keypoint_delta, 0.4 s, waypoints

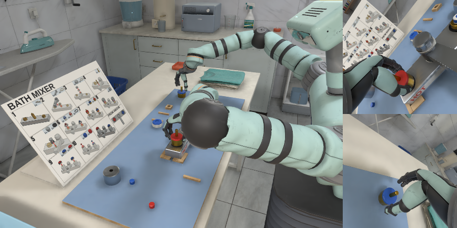R 38 519 1182, 0 100 0, -50 0 87, 61, tips 12 2 105, 20 76 106, 6 76 105. L 6 513 730, 0 100 -1, 88 0 -47, 34, tips 14 -16 105, 20 -62 105, 5 -64 105. Base. Camera 587, -1 50 87, 100 3 0

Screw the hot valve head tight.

R500500500502500496498500503t500500500i500500500m500500500 L501500498472501493525501508t500481496i499510498m500510498 B500500500
